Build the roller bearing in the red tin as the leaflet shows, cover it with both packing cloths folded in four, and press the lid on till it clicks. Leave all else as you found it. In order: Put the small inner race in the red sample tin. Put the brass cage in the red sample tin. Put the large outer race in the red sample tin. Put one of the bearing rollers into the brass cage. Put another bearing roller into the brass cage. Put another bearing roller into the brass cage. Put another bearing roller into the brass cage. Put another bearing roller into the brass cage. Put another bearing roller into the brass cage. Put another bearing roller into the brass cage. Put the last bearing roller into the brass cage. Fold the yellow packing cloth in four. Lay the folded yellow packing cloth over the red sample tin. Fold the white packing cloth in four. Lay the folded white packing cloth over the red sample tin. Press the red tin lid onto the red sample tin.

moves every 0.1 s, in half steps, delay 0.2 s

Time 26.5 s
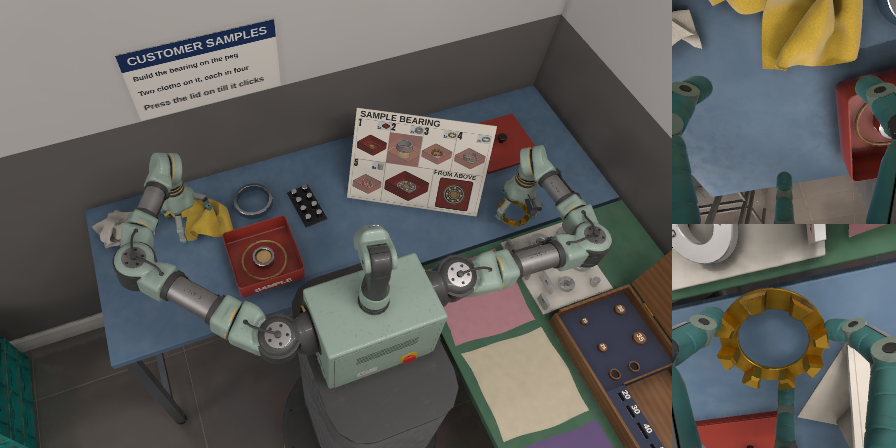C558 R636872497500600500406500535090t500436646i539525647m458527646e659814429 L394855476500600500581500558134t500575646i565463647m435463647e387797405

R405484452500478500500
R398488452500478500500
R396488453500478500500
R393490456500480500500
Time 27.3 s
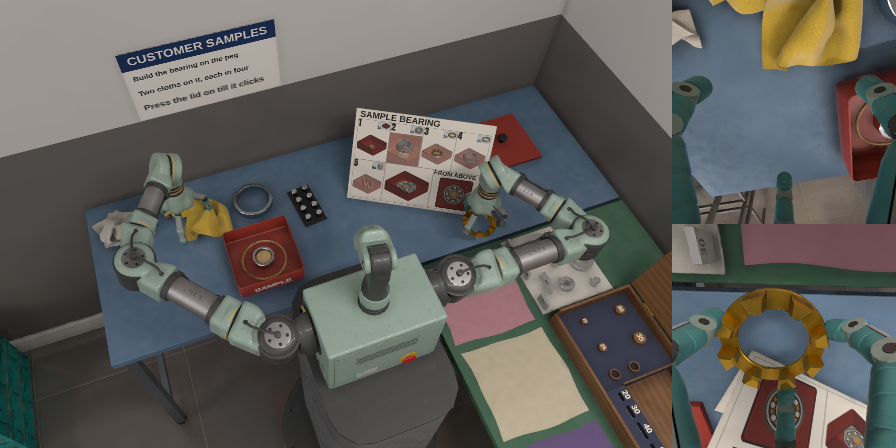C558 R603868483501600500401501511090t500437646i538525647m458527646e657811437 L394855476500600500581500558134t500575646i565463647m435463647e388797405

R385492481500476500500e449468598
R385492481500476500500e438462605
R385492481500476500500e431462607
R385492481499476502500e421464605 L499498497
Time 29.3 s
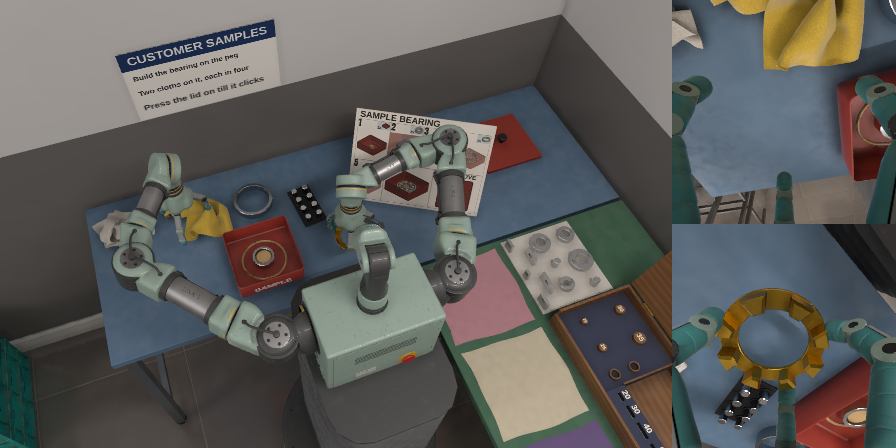C558 R508866469501600500416501446090t500437646i538525647m458528646e572796495 L393855476500600500581500558134t500575646i565463647m435463647e387796405

R387496482500484500500
R389496482501484503500
R389496482501484503500
R391496483501484503500
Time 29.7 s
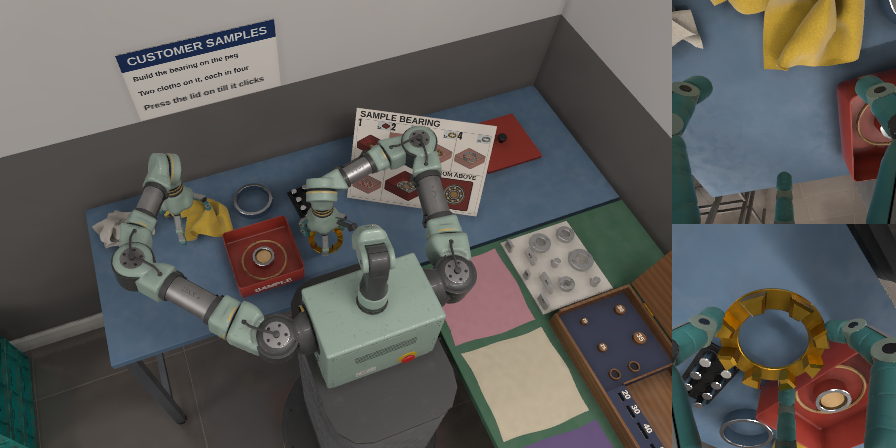C558 R488866466501600500421501439090t500437646i538525647m458528646e552796493 L393855476500600500581500558134t500575646i565463647m435463647e387796405

R389496482500484500500
R392496481500484500500
R392496481499484502500
R398496481501484503500
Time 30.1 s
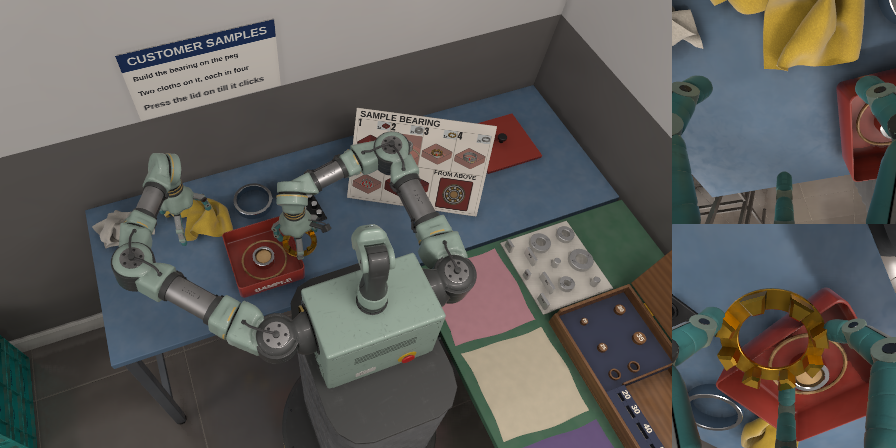C558 R472866464501600500426501432090t500437646i538525647m458528646e539797489 L393855476500600500581500558134t500575646i565463647m435463647e387796405

R406498482501484503500
R418504485502484501500
R436518489
R457532490
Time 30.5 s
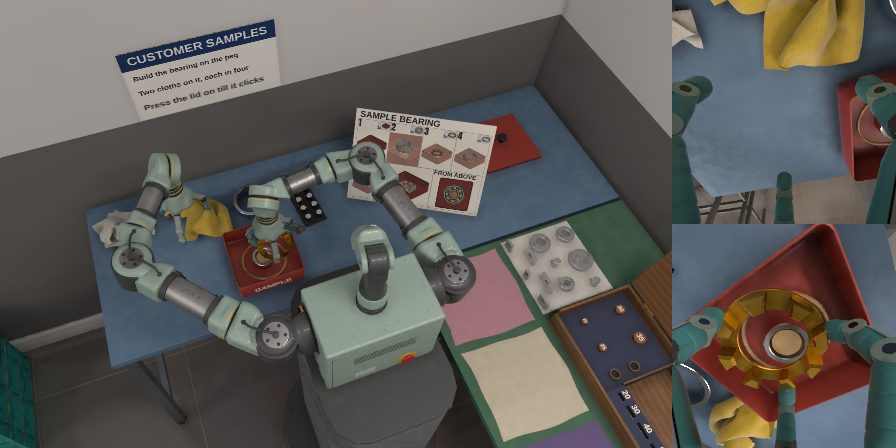C558 R453867461501600500434500425090t500437646i538525647m458528646e520797479 L393855476500600500581500558134t500575646i565463647m435463647e387796405

R479538494t501523500m524482494
R492536497
R501528498501500503500
R503520499
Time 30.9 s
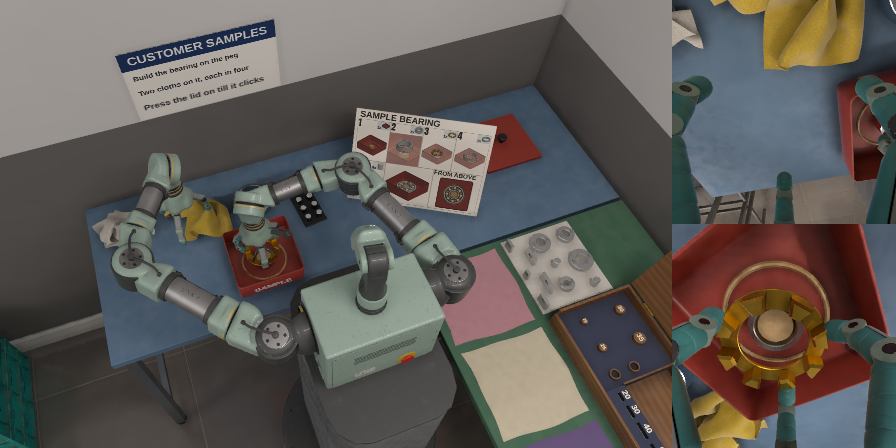C558 R447872460501600500436501423090t500437646i538525647m458528646e515801476 L393855476500600500581499558134t500575646i565463647m435463647e387796405

hold
hold
hold
hold
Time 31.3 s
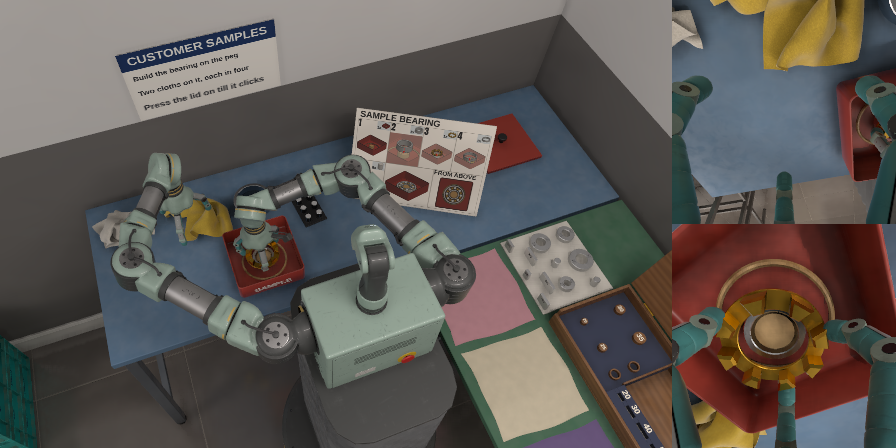C558 R447876460500600500436500423090t500437646i538525647m458528646e514804476 L393855476500600500581500558134t500575646i565463647m435463647e387796405

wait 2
R506496500
hold
R506496500
hold
R505496498
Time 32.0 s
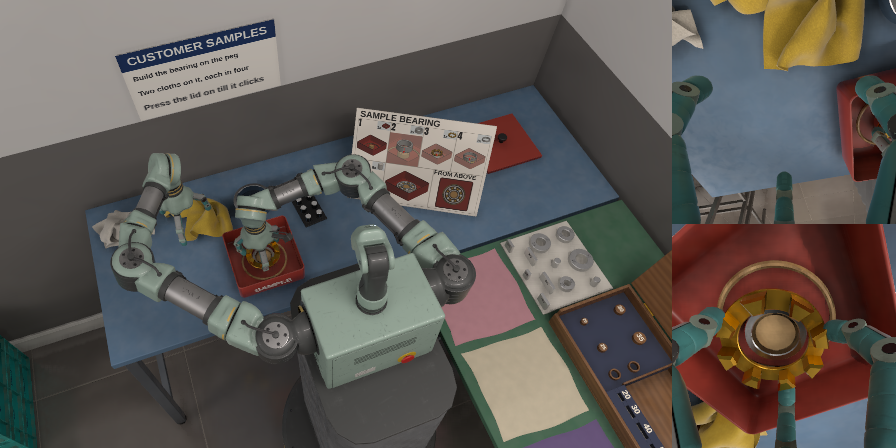C558 R447876460500600500436500423090t500437646i538525647m458528646e515804476 L393855476500600500581500558134t500575646i565463647m435463647e387796405

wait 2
R503496499
R501498498
R501502496
R501506496
R503508497
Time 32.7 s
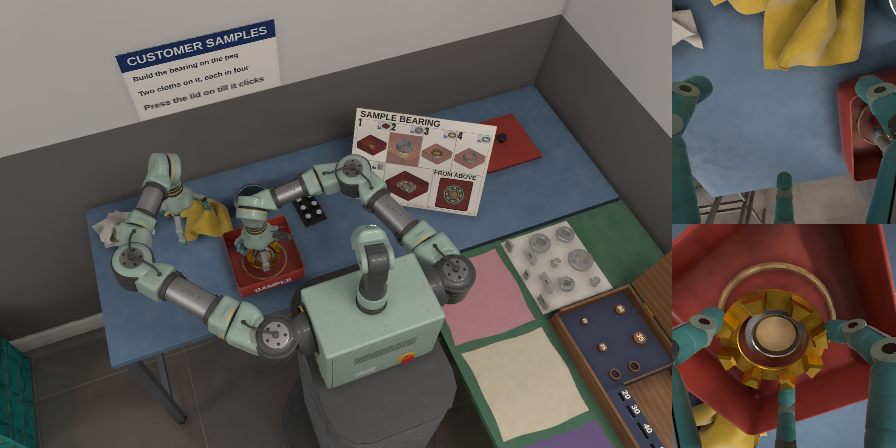C558 R447877460500600500436500423090t500437646i538525647m458528646e515804476 L393855476500600500581500558134t500575646i565463647m435463647e387796405

R503508497
R503506499
R503506499
R503506499
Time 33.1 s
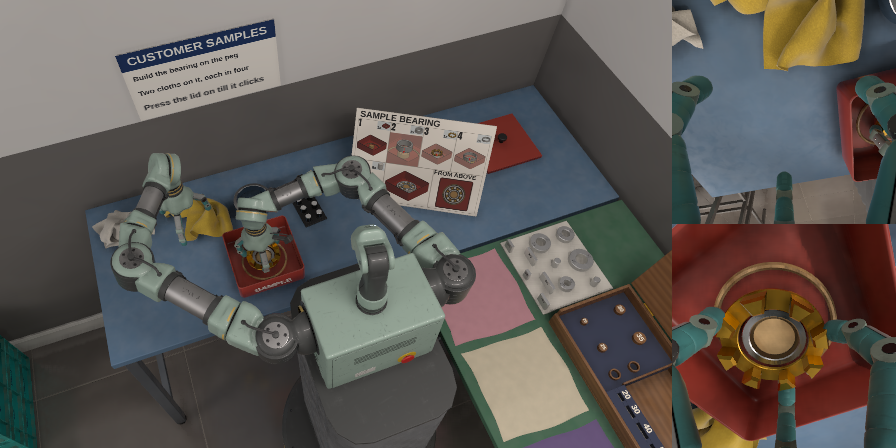C558 R447879460500600500436500423090t500437646i538525647m458528646e515806476 L393855476500600500581500558134t500575646i565463647m435463647e387796405

R503508499
R503510497
R503510499
R503510497
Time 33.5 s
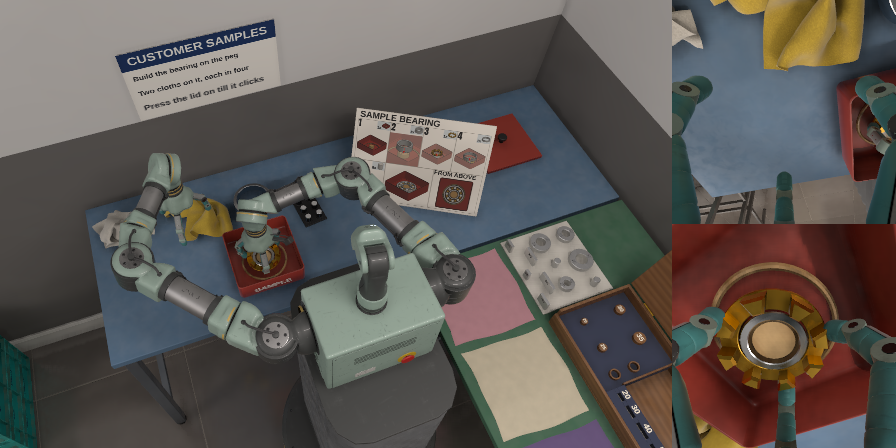C558 R447880460500600500436500423090t500437646i538525647m458528646e514807476 L393855476500600500581500558134t500575646i565463647m435463647e387796405

R503510499
R503508497t501523500i475484492m523481494
R503508499
R503506499
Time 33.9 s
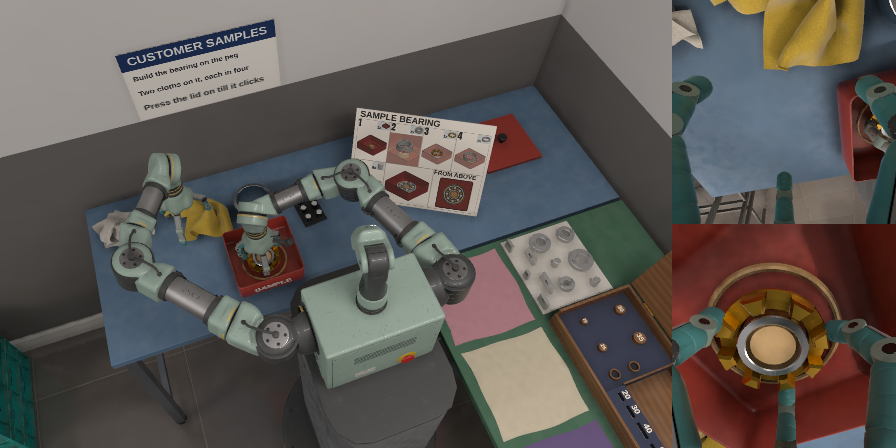C558 R447883460500600500436500423090t500437646i538525647m458528646e514809476 L393855476500600500581500558134t500575646i565463647m435463647e387796405

R503506499
R503504499
R503504499
R504502500
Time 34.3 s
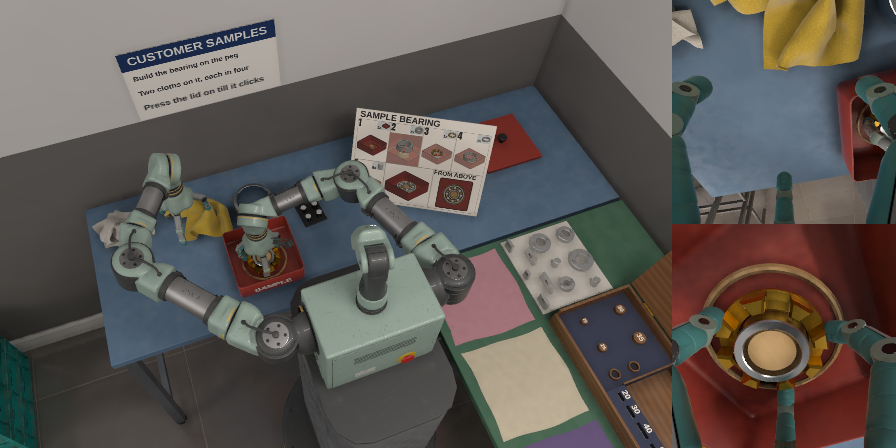C558 R447885460500600500436500423090t500436646i537525646m457527646e514810476 L393855476500600500581500558134t500575646i565463647m435463647e387796405

R504502500
R504504500
R503496499
Rt501524500i477484493m524483494
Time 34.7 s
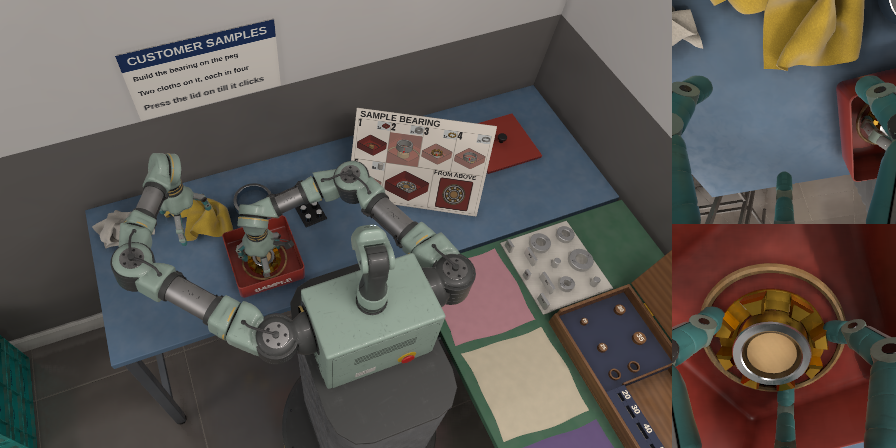C558 R447885460500600500436500423090t500436646i537525646m457527646e514810476 L393855476500600500581499558134t500575646i565463647m435463647e387796405

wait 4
Rt501518501i483488496m518487497
Rt500506500i494496499m506495499
Rt500499500i501500500m499500500
Rt500498500i502501500m498501500
Rt500497500i503501500m498501500
Ri502501500m498501500
hold
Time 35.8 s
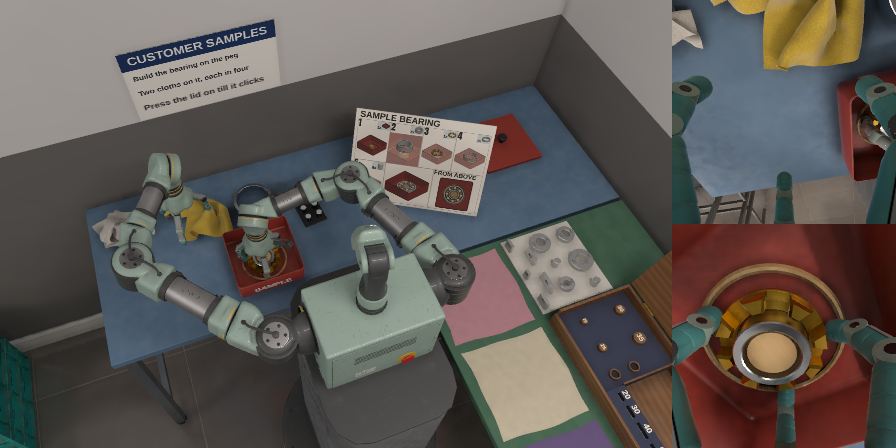C558 R447885460500600500436500423097t500432646i540527646m455529646e514810476 L393855476500600500581500558134t500575646i565463647m435463647e387796405

Rt500502500i503501500m497501500
Rt500504500i510504500m495501500
Ri511504500m494502500
Rt500504501i509503500m495501500
R503498497t500505501i509503500
Rt500505501i510503500m496501500
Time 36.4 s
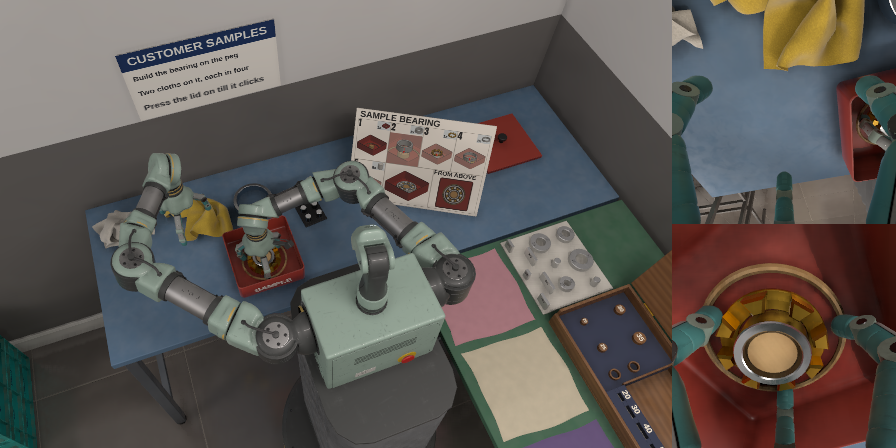C558 R447885460500600500436500423102t500435646i546529647m450530646e514810476 L393855476500600500581500558134t500575646i565463647m435463647e387796405

Rt500505500i511503499m496501500
Rt500504500i512504499m495501500
Ri513504499
Ri513505499m498501500
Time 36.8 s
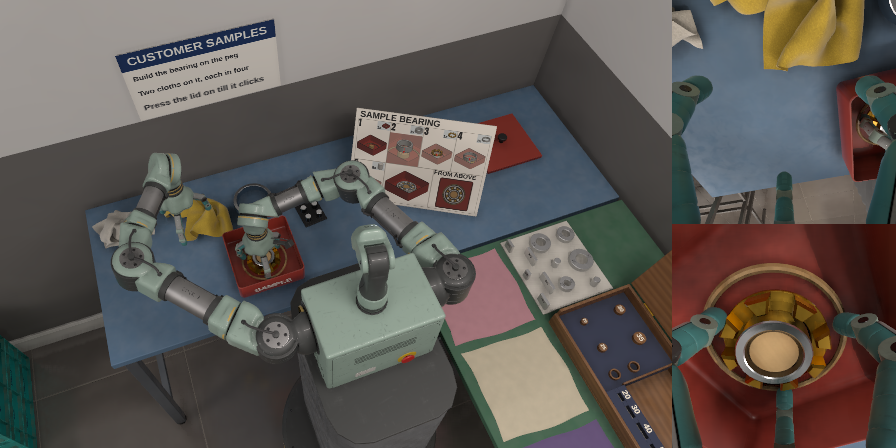C558 R447885460500600500436500424102t500438647i548528647m448530647e514810476 L393855476500600500581500558134t500575646i565463647m435463647e387796405

Ri513505499m501500500
Rt500502500i515506498m501500500
R504500500i500501500
R505498504i494498501
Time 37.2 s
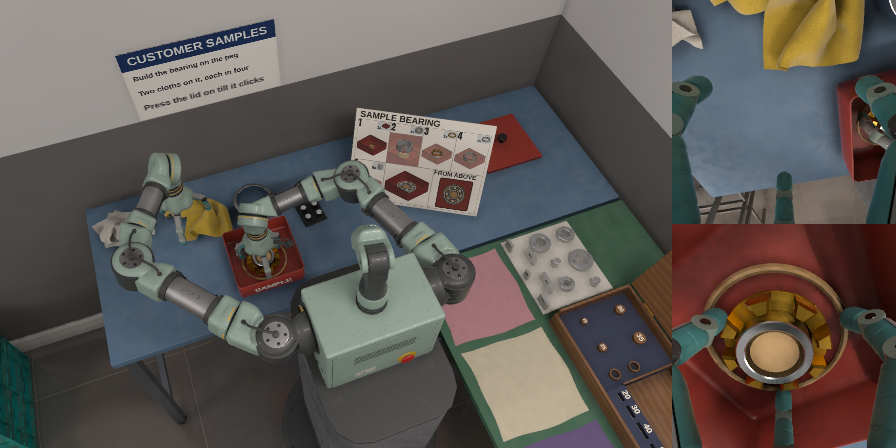C558 R447885460500600500436500423112t500438646i559533646m445531647e514810476 L393855476500600500581500558134t500575646i565463647m435463647e387796405

R506498507m501500500
R508494507t500502501
R506488507i498499500
R506480502t500498500
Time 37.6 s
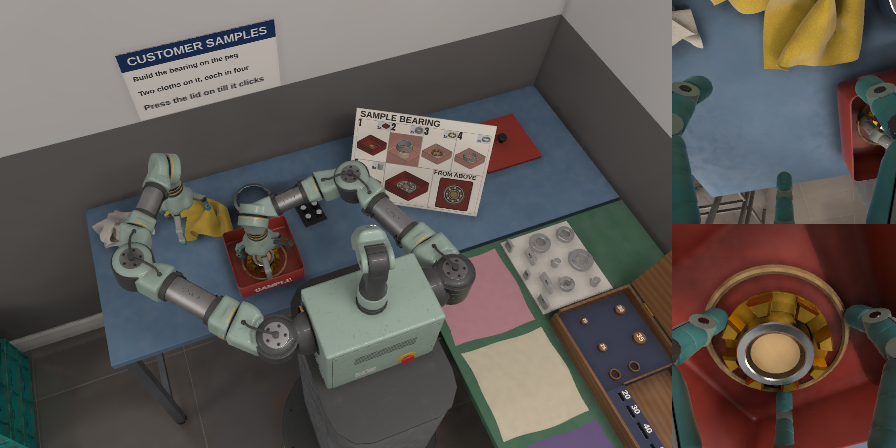C558 R447885461500600500436500423109t500440646i555532647m445532646e515810476 L393855476500600500581499558134t500575646i565463647m435463647e387796405

R503466499t500501500i494497501m506496501
R503452499t500506500i490494501m511493501
R503436499t500501500i497499500m503498500
R506426500t500505500i493496500m507496500
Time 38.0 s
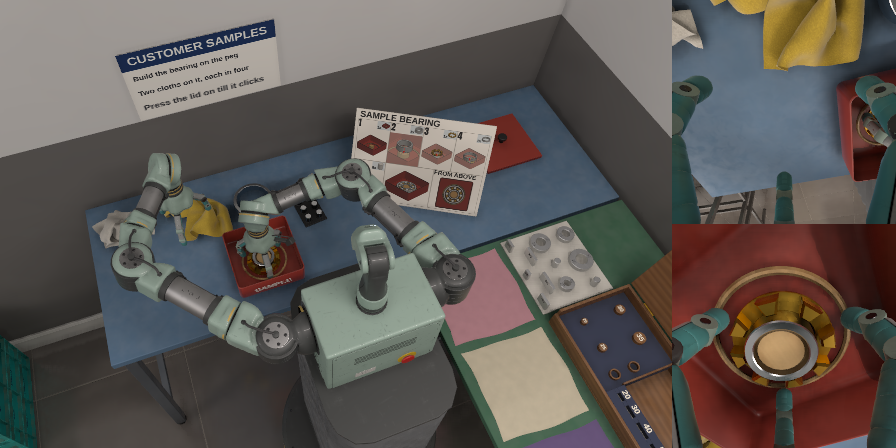C558 R448882461500600500436500423103t500440647i552530647m449530647e515807477 L393855476500600500581500558134t500575646i565463647m435463647e387796405

R526422510500502500500t500497499i500500499m499501499
R552430521t500503500i493496499m508495499
R582452532500504500500t500501500i499499500m500500499 L508498503
R601474539500506500500t500505500i496498500m504498500 L512498507
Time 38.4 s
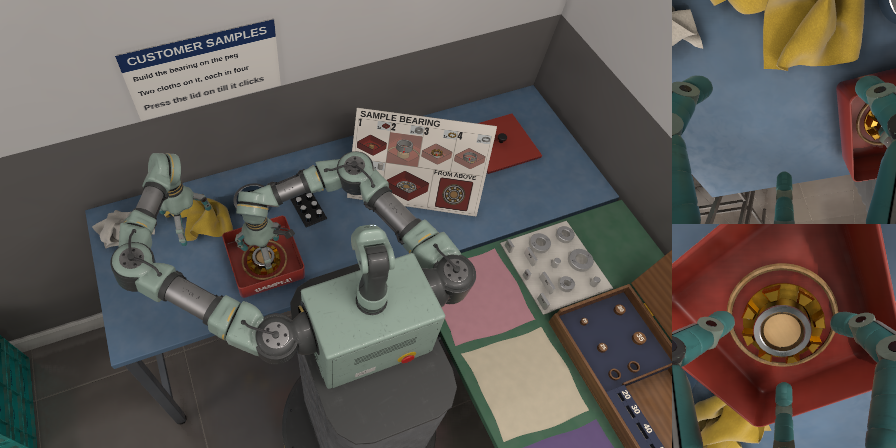C558 R450870462500600500435500424092t500443647i546526647m454526647e519799479 L393855476500600500581499558134t500575646i565463647m435463647e387796405

R612490544500508500500t500504500 L519500513
R614496544498508499500t500508500i496498500m504497500 L523502519t500501500i501500500m500499500
R614498544498506499500t500510500i496497500m504497500 L532506529
R612498544498506499500i493496500m504497500 L540508536m499499500
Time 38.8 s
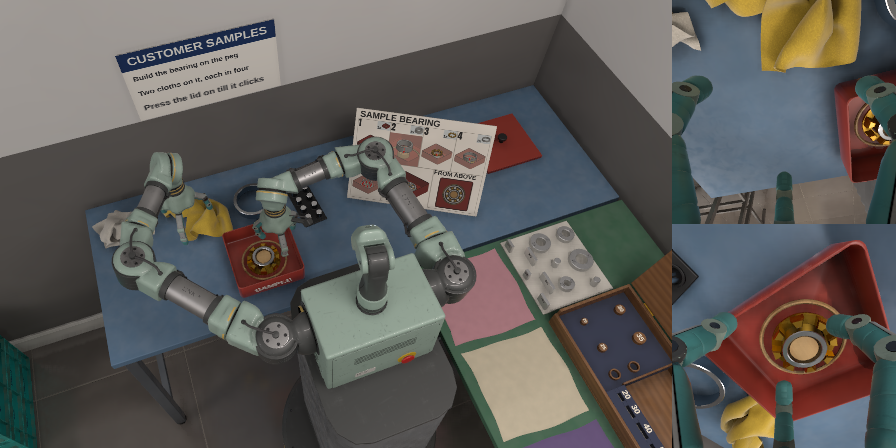C558 R466866469500600500433500426083t500448647i542524647m458524646e536796487 L395855477500600500582500558134t500575646i565463647m435463647e388797407

R612498544501506498500t500505500i496497500m504498500 L550510544
R612498544501508498500t500508500i493496500m507496500 L556512551t500501500i501499500
R612498544501508498500m509495500 L561512555
R614498544500508500500t500508500i492496500 L563512560m499500500
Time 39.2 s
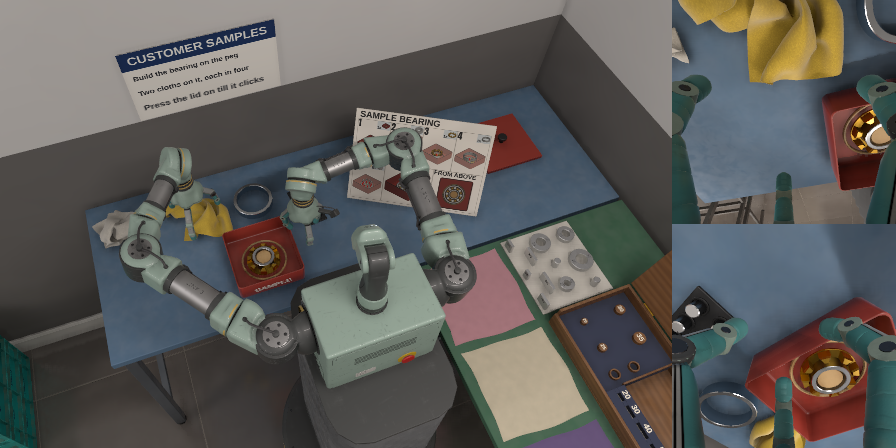C558 R484866477500600500430500428069t500457647i536521647m463521646e554795493 L401857484500600500581500558136t500576646i566462647m434462647e392798415

R612498544500506500500t500505500i495497500 L565512560
R610496543500506500500t500509500i493496500m504498500 L565512560t500501500i501500500
R600496541500506500500t500505500m504498500 L566512559
R589496535t500506500i495497500m504498500 L565514560t500501500i501499500m499499500
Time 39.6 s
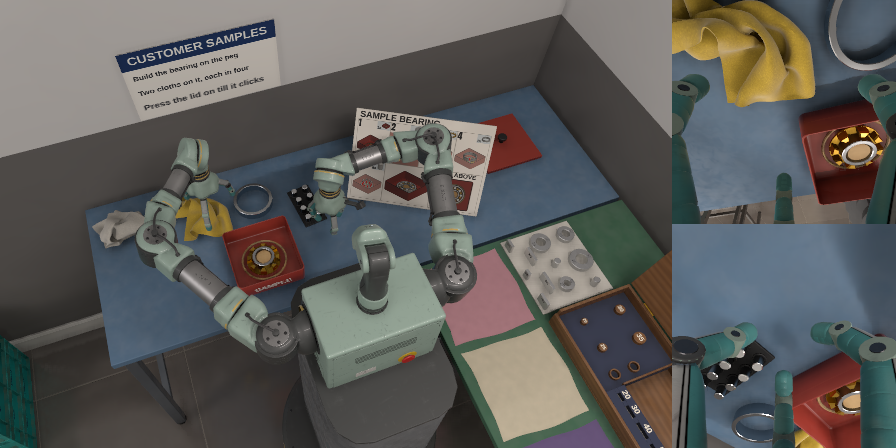C558 R502866485500600500427500431051t500466647i529517647m471516646e574795494 L411859494500600500581500558138t500577646i567461647m433462646e400799425

R574496530501504498500t500505500i495497500m504498500 L564518558
R560496522501504498500t500505500i495497500m504498500 L563524555
R543496516t500504500m504498500 L560532550
R528498510m504498500 L559538543
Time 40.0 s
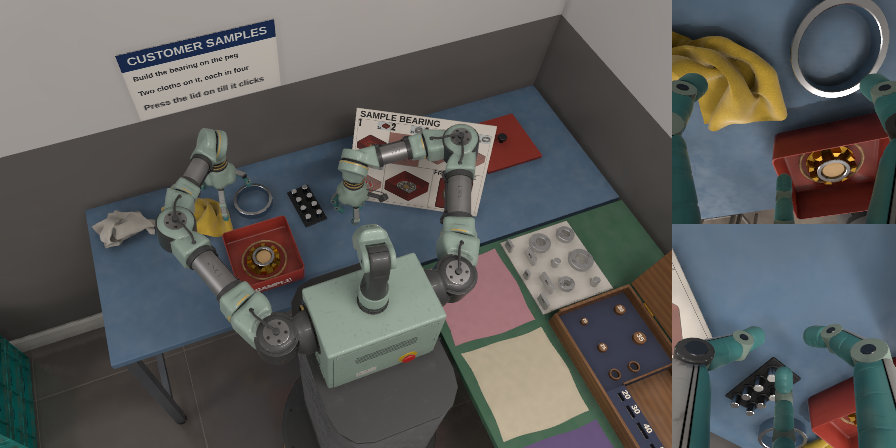C558 R517866491500600500425500433038t500474647i523513647m475514646e587795493 L422862504500600500581500558141t500578646i568461646m432461646e410801436

Rt500504499i495497498m504498499 L551542536
R506498500t500501500i499500500m502499500 L543538529
L533536521
L527528514
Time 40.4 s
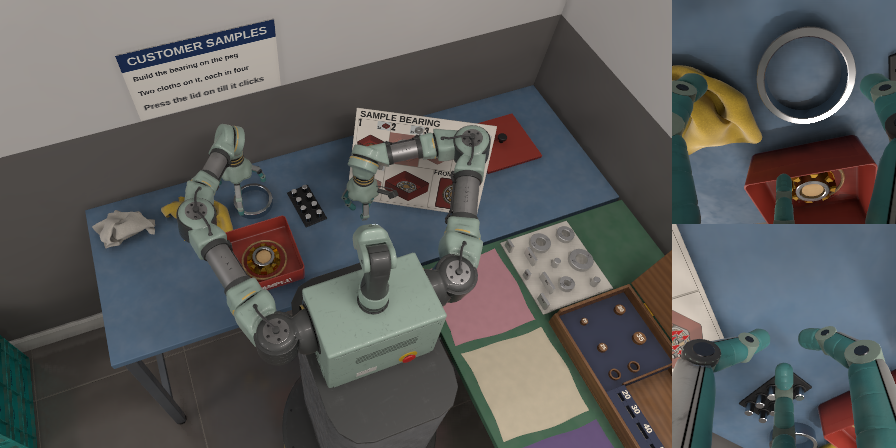C558 R522866493500600500425500434030t500478647i520511647m479512646e591795492 L430868512500600500582500558141t500578646i568460646m432461646e417805442

Rt500499500 L518522509
L513514505
hold
hold
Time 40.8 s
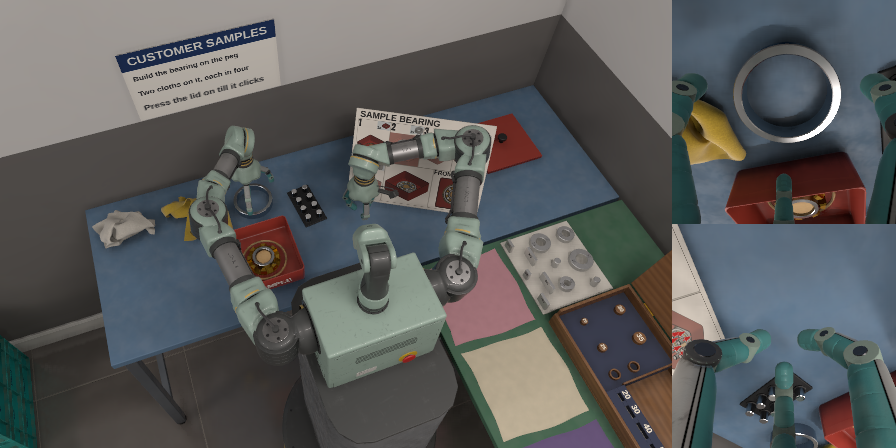C558 R522866493500600500425500434029t500478647i519511647m480512646e591794492 L435874515500600500581500558141t500578646i568460647m432461646e423809445

L501498496
L501498496
hold
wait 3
R497498497 L502496494
